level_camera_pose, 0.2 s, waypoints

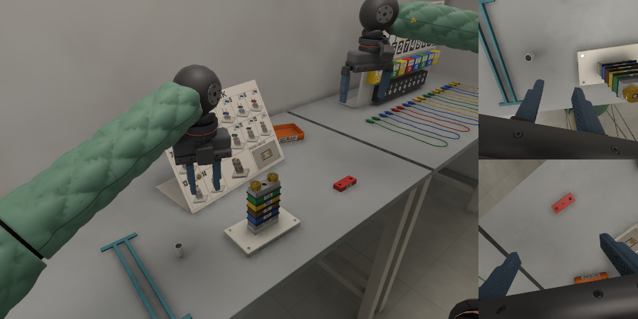R 338 279 816, 0 100 0, -96 0 -26, 110. L -79 375 530, 0 100 0, 96 0 28, 40. Camera 561, -1 51 86, 100 2 0
R584570454500600500404500474110 L480594382500600500596500528040

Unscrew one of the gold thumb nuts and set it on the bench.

L491592387500600500599500514040
